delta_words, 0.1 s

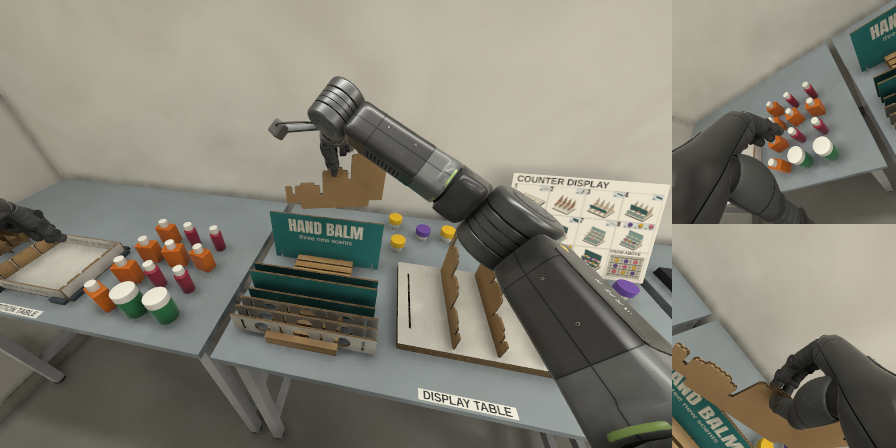R -4 286 570, 11 97 20, -12 -19 97, 0, tips 16 37 125, 24 53 125, 7 53 125, -10 42 56, -22 42 51. L -448 276 254, 0 100 0, 6 0 -100, 96, tips 15 12 123, 21 -106 124, 4 -106 125, -13 -107 122, -28 -104 102. Base. Head -3 39. Camera 1490, 0 62 78, 100 0 0

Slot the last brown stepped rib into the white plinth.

R right 36 up 15 near 5 tipnear 1 ccw 12 tipright 1 close 1t501515495i499494498m499493497r500500500l501500500 L right 0 B500500500
